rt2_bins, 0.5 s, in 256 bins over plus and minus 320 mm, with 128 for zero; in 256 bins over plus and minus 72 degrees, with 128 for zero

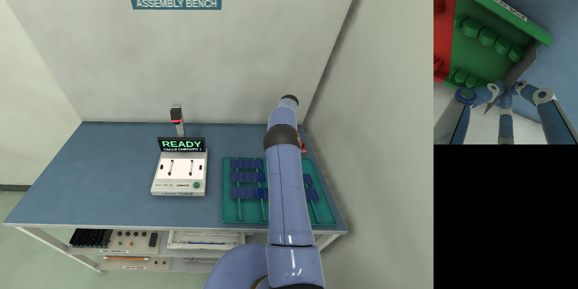R 762 -144 56, 34 -4 -94, 6 100 -2, 1, tips 0 -9 147, 7 4 146, -7 4 146. Base. Head 0 46. Camera 21 151 736, 70 0 -72, 0 -100 0

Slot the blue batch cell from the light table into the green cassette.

0 128 128 128 128 128 128 231 128 125 128 130 129 128 125 129 128 128 128 128 128 128
